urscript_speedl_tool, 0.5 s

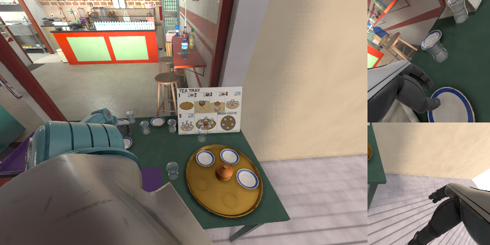R 446 462 -86, 0 100 0, 79 0 62, 96, tips 15 -12 123, 21 106 124, 4 106 125. L -359 624 576, -4 99 -13, -33 -14 -94, 29, tips 16 -25 124, 21 -69 126, 4 -69 125. Base. Head 52 42. Camera 673, 0 67 74, 100 0 0

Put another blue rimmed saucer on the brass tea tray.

speedl(in_tool([0.000, 0.000, 0.000, 0.00, 0.00, 0.00]), a=5) # right
rq_move(0) # right
set_thumb([0.000, 0.000, 0.000]) # right
set_index([0.000, 0.000, 0.000]) # right
set_middle([0.000, 0.000, 0.000]) # right
speedl(in_tool([-0.001, -0.009, 0.048, 0.00, 0.00, 0.00]), a=5) # left
rq_move(179) # left
set_thumb([0.000, 0.000, 0.000]) # left
set_index([0.000, 0.000, 0.000]) # left
set_middle([0.000, 0.000, 0.000]) # left
set_base([0.000, 0.000, 0.000])
set_head([0.00, 0.00])
